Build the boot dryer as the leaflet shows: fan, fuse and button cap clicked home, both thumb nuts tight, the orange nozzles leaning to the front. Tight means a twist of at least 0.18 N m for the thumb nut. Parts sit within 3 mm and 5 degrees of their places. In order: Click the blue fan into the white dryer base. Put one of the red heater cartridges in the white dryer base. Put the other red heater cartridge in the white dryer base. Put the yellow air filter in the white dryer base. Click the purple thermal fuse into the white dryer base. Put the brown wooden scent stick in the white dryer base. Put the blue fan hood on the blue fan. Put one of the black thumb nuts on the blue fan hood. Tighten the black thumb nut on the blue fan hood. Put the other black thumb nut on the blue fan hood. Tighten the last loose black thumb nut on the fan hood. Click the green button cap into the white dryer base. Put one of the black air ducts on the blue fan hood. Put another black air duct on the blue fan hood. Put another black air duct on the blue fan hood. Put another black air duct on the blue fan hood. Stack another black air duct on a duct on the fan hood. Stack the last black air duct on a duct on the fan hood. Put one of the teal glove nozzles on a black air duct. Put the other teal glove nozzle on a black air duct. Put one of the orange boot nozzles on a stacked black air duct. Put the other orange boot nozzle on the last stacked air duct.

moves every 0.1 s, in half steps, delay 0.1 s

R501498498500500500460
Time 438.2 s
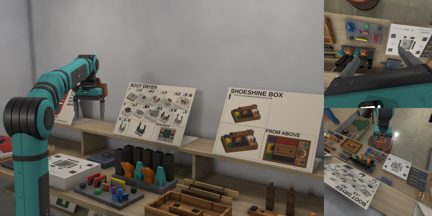C512 R420596637500600500404500527110

R503502495500500500460
R507506490500502500460
R516518481500506500460
R527530471500510500474
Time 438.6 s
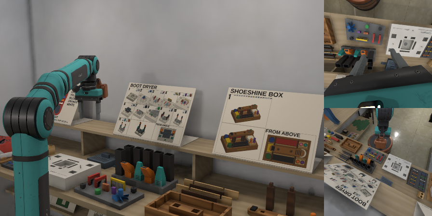C512 R421598635500600500404500529042

R540548457500512500500
R550560444500516500500
R559570435500518500500
R564578433501520498500
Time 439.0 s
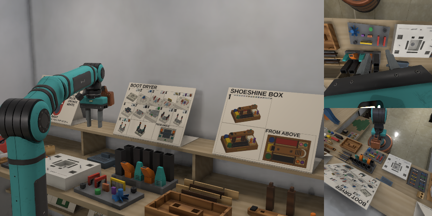C512 R430609626500600500408500538042

R564580433501520498500
R565582431501522498500
R563580430500522500500
R565580431500522500500
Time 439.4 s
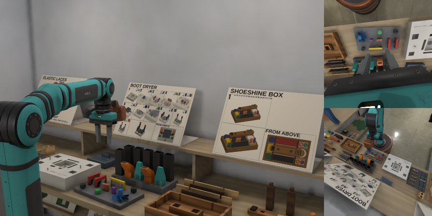C512 R440622616500600500413500549042

R562584432501520498500
R558590436499522497500
R551594442499518497500
R543600454498514499500
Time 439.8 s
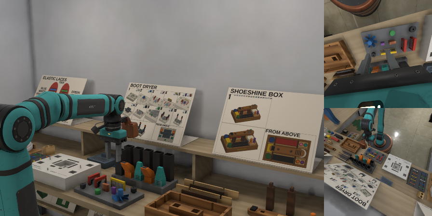C512 R451638604500600500420500560042

R531596466501508498500
R519586478
R509564486
R503542493
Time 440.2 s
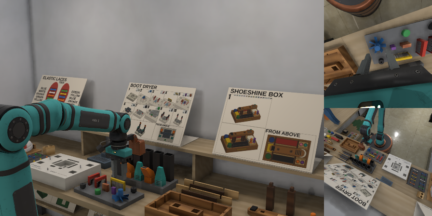C512 R455654600500600500422500563042

R502522496
hold
hold
R498498499
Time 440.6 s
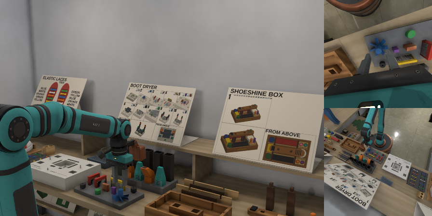C512 R455657600501600500422500562042

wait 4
R499496497
hold
hold
hold
R500504500
R500512500499500502500
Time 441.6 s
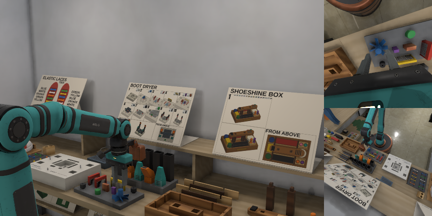C512 R455657599501600500422500562042

R501526503
R501536503
R501542503
R500542500
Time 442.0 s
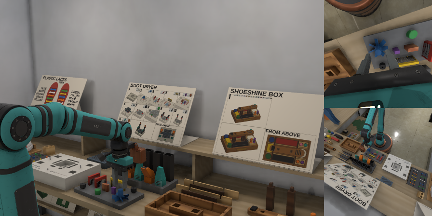C512 R456663600500600500422500562042

R498532499
R498522499
R499512497
hold
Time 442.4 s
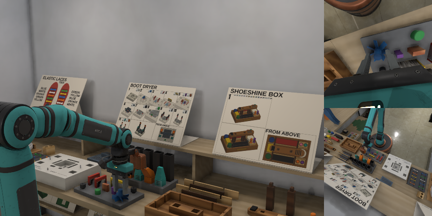C512 R456668600500600500422500562042

hold
hold
R500498500500500500460
R500498500500500500460
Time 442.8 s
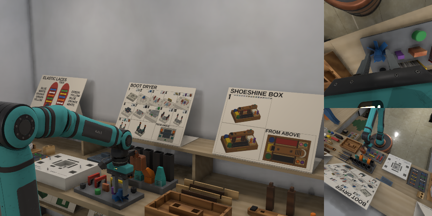C512 R456669600500600500422500562032

R498498499500500500468
hold
hold
hold
R501490498
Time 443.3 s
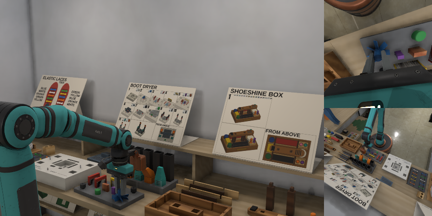C512 R456669600500600500422500562020

R501482498
R499470497
R497464497
R497454497
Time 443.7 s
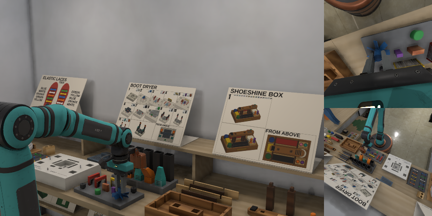C512 R456664600500600500422500562020

R498446499
R493428506
R484418517
R460424539
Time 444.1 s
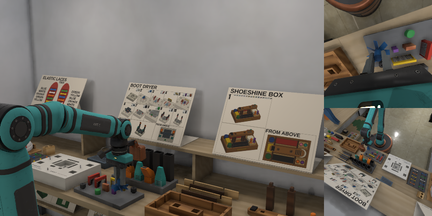C512 R455653601500600500422500562020

R437446561500498500500
R420472578
R415488584
R414496586501498503500
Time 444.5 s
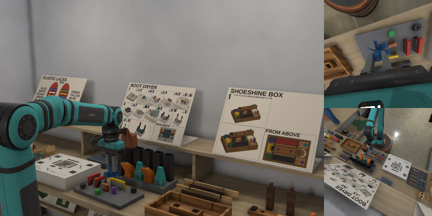C512 R443646613501600499421501562020

R413500588501496503500
R411500589
R409500588
R409498588502498501500
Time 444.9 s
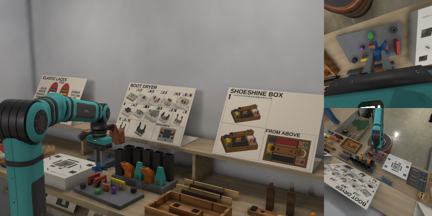C512 R425647631500600499420501560020

R410498586
R410500586
R412500585500498500500
R413500588
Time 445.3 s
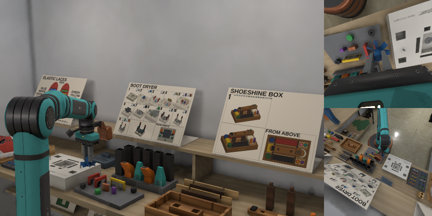C512 R412646644500600499420501560020

R414500586502496501500
R411500587
R412498585
R412498585499498502500
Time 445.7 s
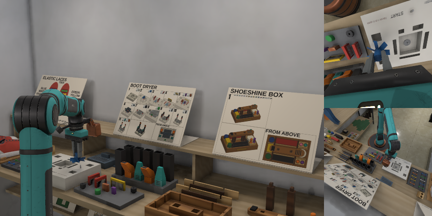C512 R396647660501600500419501558020

R416502582499498502500
R426510574
R437520561502498501500
R457534542
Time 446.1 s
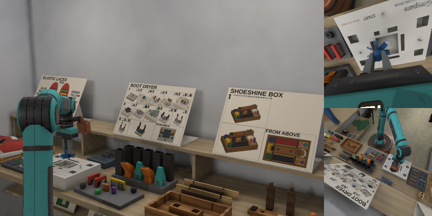C512 R382649674500600499418501557020

R473542525
R490540511
R497528503
R500514500
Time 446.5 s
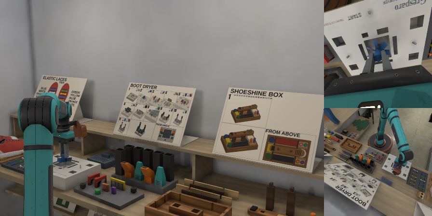C512 R379656677500600500418500557020

hold
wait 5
R503496497
hold
hold
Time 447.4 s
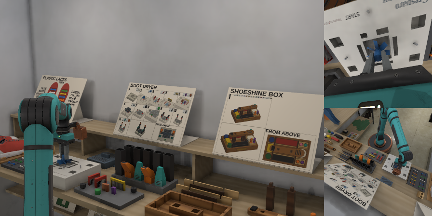C512 R379657677500600500418500557020

hold
R501502498
R500508500
R500512500
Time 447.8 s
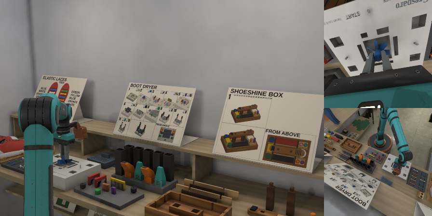C512 R379658678500600500418500557020

R500514500
R501512498
R501512498
R502512496
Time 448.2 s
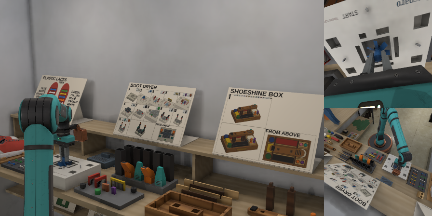C512 R379660678500600500418500557020

R502510496
R502506496
hold
hold
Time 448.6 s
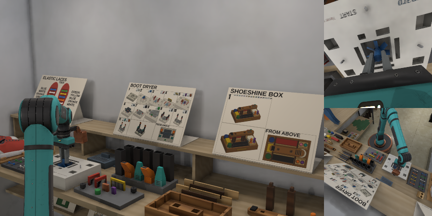C512 R379662678500600500418500557020

hold
R501500498
R501504498
R501508498
R501508498
R501508498
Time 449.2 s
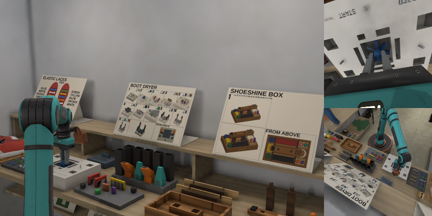C512 R379663678500600500418500557020

R502510496
R502512496
R502516496
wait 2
R502512496
R502508496
R501504498
R501500498
R501496498
R502494496
R502492496
hold
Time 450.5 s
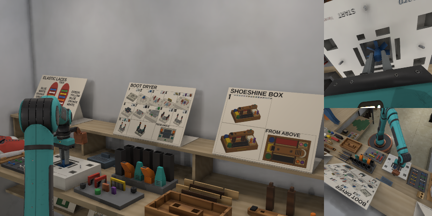C512 R379663678500600500418500557020

hold
R502492496500500500514
R501492498500500500512
hold
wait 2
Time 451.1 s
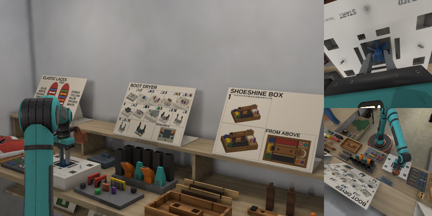C512 R379662678500600500418500557032

hold
R502490496
R503478497500500500496
R508460493
R518448484
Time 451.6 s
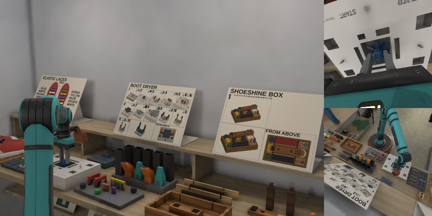C512 R379661678500600500418500557028

R541452464500502500500
R565464444
R586480428500504500500
R594490420500504500500
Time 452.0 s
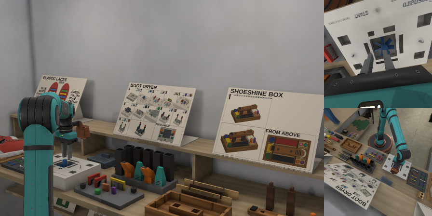C512 R388653670500600500418500558028

R598496417500506500500
R598498417
R598498417501504498500
R597498419501504498500
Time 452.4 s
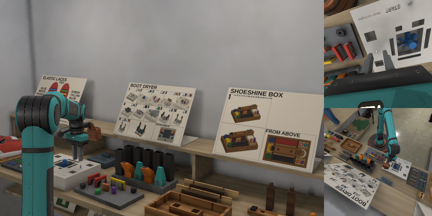C512 R403653657499600500420500560028

R587504426
R574512435498504499500
R551530455
R532546473
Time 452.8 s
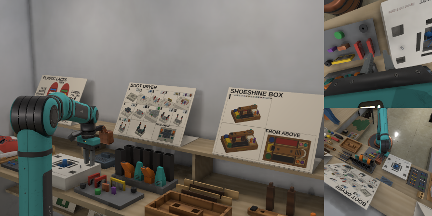C512 R418654645500600500421500562028

R515558487
R505558494
R500550496500500500500
R497550497
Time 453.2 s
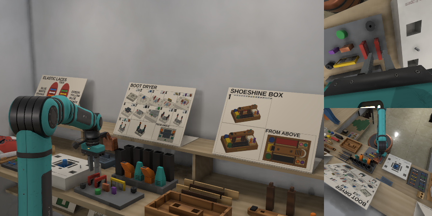C512 R421662643504600503421501562028

R495542496
hold
hold
hold
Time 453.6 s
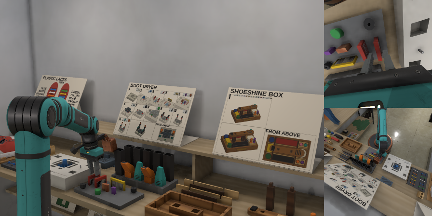C512 R422664644508599507421502562028

hold
R495528491483502518472
hold
hold
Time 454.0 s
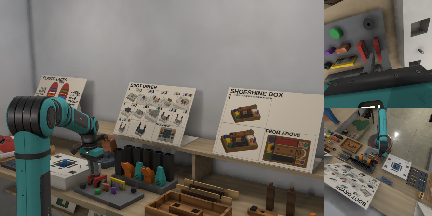C512 R422664644509599508422502562011

R493528490482500520500
hold
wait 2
R495528491482500520517
hold
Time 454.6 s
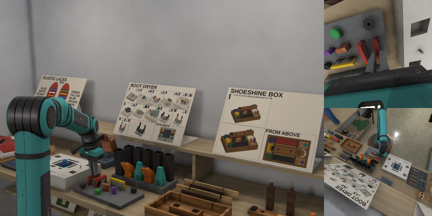C512 R422664644509599508421502562025

hold
hold
hold
hold
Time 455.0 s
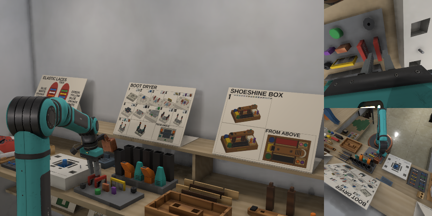C512 R422664644509599508421502562027

hold
R495520491
R493512490
R495496491
R495480491
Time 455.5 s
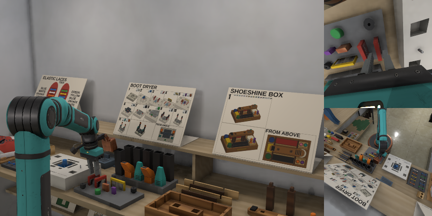C512 R422663643507600506421502562027

R495470491487502514500
R495464491494502508500
R496470494505500498500
R497480497516500490500
